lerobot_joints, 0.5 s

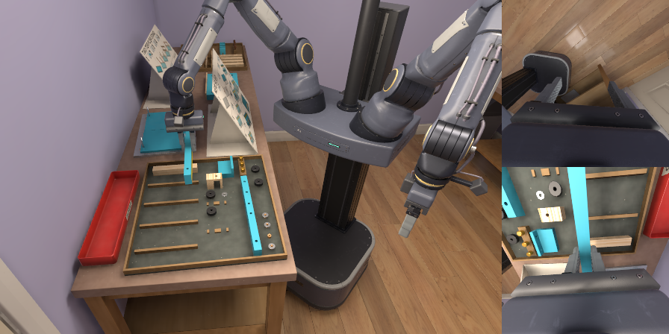R joints 1 40 -11 91 -17 47 -46, 511 -283 124, 1 0 -100, 75 -67 0, 19. L joints 28 21 4 112 -29 42 -89, 377 371 140, 0 -1 -100, 100 7 0, 90. Torso joints 587. Base. Camera 1025 420 713, -60 -51 -62, -65 76 0
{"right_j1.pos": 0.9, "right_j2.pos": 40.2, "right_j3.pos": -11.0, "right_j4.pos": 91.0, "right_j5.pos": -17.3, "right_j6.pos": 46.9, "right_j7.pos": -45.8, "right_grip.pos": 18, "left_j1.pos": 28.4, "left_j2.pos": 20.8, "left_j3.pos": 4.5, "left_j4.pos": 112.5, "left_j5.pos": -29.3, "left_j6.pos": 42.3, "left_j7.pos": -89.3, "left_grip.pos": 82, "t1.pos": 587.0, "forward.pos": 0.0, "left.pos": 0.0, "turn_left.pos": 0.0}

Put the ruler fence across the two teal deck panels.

{"right_j1.pos": 16.3, "right_j2.pos": 37.1, "right_j3.pos": -10.2, "right_j4.pos": 86.7, "right_j5.pos": -16.4, "right_j6.pos": 48.9, "right_j7.pos": -62.3, "right_grip.pos": 10, "left_j1.pos": 28.4, "left_j2.pos": 20.8, "left_j3.pos": 4.4, "left_j4.pos": 112.5, "left_j5.pos": -29.3, "left_j6.pos": 42.3, "left_j7.pos": -89.3, "left_grip.pos": 82, "t1.pos": 587.0, "forward.pos": 0.0, "left.pos": 0.0, "turn_left.pos": 0.0}
